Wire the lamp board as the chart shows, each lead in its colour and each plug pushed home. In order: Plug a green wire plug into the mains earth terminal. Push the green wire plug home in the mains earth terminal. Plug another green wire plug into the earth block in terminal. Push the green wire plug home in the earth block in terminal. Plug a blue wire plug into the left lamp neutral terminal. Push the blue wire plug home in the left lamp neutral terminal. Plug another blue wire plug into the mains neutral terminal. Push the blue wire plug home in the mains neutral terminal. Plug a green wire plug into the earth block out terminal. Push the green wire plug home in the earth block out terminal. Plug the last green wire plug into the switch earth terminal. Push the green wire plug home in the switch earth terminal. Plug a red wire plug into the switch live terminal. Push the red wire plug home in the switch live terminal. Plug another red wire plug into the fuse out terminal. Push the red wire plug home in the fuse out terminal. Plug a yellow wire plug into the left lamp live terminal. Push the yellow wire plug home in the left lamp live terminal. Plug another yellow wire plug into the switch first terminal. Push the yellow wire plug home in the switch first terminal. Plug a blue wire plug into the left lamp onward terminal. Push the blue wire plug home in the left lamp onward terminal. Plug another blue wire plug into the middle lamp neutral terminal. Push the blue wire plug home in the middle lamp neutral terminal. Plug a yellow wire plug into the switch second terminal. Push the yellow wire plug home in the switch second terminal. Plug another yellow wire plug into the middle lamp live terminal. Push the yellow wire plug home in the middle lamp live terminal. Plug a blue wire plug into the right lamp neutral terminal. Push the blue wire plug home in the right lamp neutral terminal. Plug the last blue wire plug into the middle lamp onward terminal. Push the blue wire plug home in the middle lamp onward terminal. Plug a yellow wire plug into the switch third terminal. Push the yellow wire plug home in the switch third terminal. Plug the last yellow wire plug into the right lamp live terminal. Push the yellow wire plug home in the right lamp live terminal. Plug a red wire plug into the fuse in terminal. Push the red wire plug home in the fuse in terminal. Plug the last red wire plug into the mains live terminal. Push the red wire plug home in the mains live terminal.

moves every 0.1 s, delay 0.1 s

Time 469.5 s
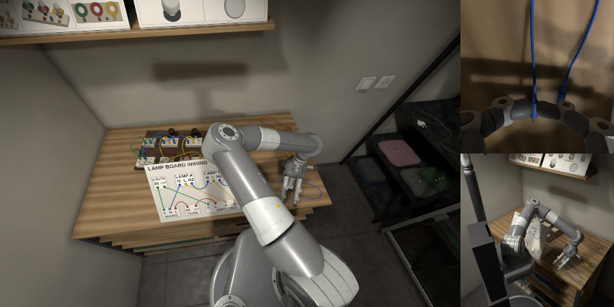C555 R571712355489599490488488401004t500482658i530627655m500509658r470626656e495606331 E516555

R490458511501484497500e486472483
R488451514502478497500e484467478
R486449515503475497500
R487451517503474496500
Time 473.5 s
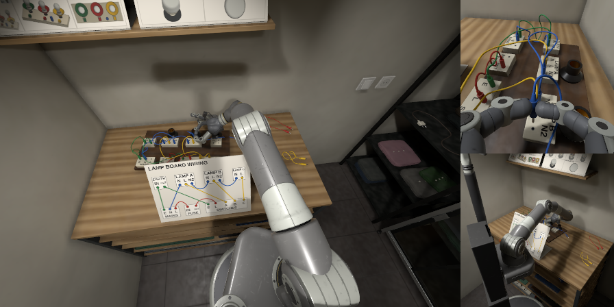C555 R451695415415551486484500599003t500481659i530626655m500507657r470626656e517604341 E516555

R500516500
Rr500500499
hold
Rr500501499
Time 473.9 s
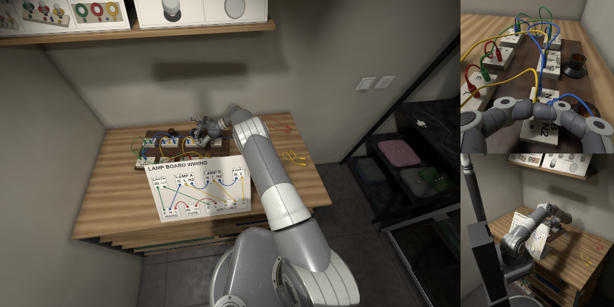C555 R450701415414550487485500599000t500485657i530626655m500503655r470625656e517611343 E516555

Rr500499501
hold
R500499500t500499501i500498502m500507504r500498502
R503490500t500493502m500516505
R507478501
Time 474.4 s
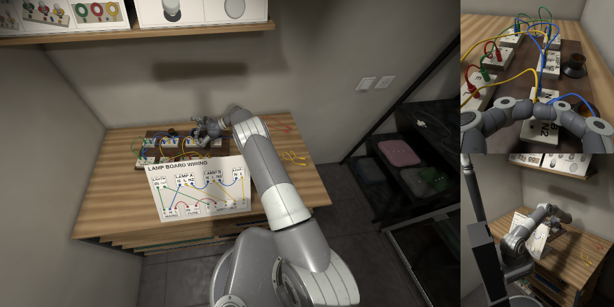C555 R450701415414550487485500599000t500485657i530626655m500504655r470625657e517610343 E516555

R513469501500500499500t500495501
R519466500500500497500
R528467500501500493500e501463491
R538469499502500488500t500499500e499461489
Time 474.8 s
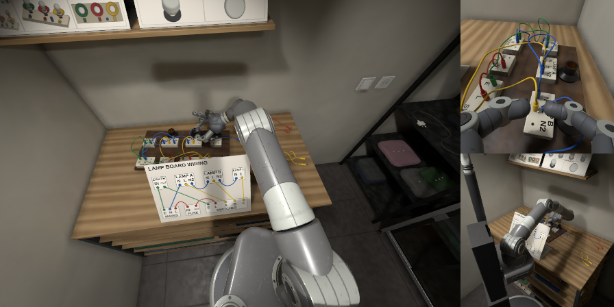C555 R456689415415551488486500599017t500479658i530625657m500519660r470624657e519598341 E516555

R545468499503499483500e497458484
R549468499504499479500e494458481
R551472498504500476500e491462479
R554479497504500474500e489469479
